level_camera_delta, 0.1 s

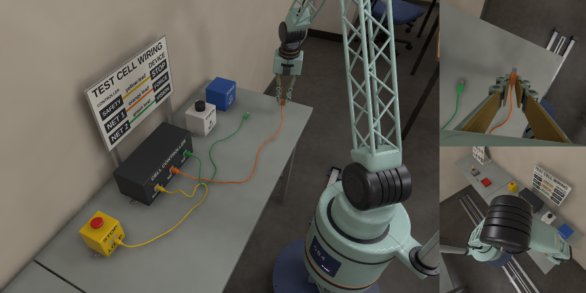R 281 896 1214, 1 100 0, 98 -1 -22, 15. Base. Camera 977, -1 70 71, 100 2 0

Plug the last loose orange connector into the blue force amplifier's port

R475496503500482501485 B500500500
